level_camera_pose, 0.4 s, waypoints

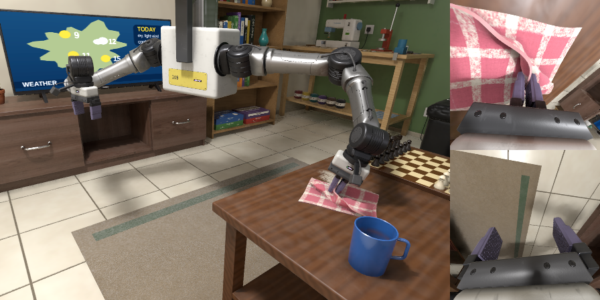R -510 308 1095, 0 100 0, -84 0 54, 94. L 340 411 765, -29 94 15, -84 -33 43, 7. Camera 437, 2 37 93, 100 -4 0
R372577524500600500416500554094 L585603441471594515416467543007

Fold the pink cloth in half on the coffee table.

L586603441471594515416467543000
